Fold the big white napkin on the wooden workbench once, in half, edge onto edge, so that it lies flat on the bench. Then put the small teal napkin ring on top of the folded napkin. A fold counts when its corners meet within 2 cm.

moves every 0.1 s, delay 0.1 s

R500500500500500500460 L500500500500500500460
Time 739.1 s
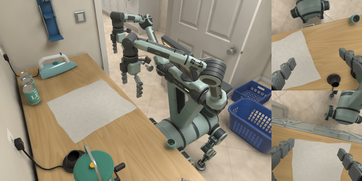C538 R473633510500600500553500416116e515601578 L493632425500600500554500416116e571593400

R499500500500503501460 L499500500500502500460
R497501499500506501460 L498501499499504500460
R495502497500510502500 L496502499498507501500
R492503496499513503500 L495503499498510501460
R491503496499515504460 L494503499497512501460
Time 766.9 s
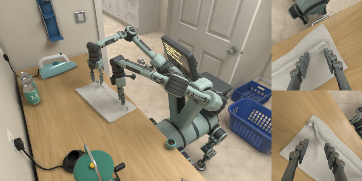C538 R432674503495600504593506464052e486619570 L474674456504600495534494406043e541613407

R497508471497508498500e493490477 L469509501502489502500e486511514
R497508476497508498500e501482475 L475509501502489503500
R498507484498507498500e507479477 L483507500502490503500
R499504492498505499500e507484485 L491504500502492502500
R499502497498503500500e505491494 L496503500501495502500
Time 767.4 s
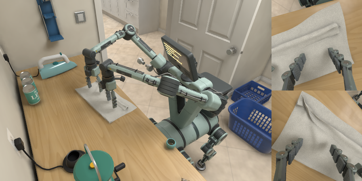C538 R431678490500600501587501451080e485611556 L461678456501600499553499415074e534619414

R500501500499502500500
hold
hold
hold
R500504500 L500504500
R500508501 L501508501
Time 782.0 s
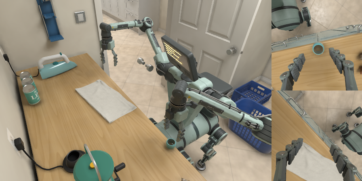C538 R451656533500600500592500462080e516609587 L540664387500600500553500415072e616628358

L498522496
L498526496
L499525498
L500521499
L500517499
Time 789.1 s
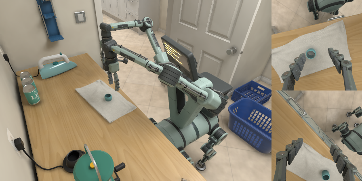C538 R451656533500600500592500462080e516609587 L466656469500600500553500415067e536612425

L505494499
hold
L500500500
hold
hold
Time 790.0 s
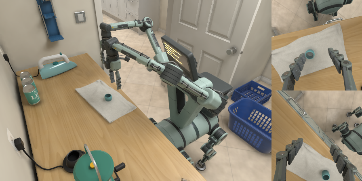C538 R451656533500600500592500462080e516609587 L468653469500600500553500415067e538611424

done
